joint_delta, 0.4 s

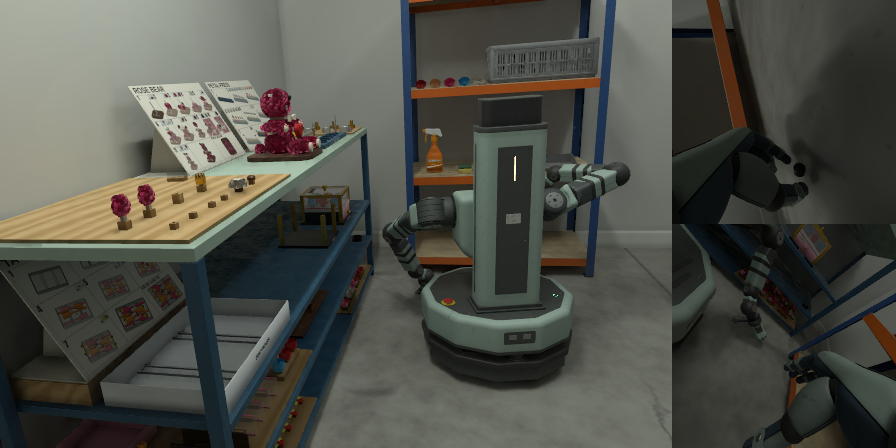R joints 147 72 40 131 45 -15 -87, 386 -216 365, 0 0 -100, 51 86 0, 81, tips 12 -11 103, 18 89 104, 4 89 105, -11 90 102. L joints 63 27 44 78 -24 48 -129, 531 189 21, 52 48 -71, -68 74 0, 17, tips 13 -19 105, 13 -60 106, 6 -37 62, -8 -34 56. Torso joints 103. Base. Camera -1657 533 1026, 96 2 -28, 0 -100 -7

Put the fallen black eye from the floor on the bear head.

R500500500500500500500499t500501501i500499500m500500500r500500500 L493493502483503493506495t500495499i500507499m500500500r500500499 B500500500
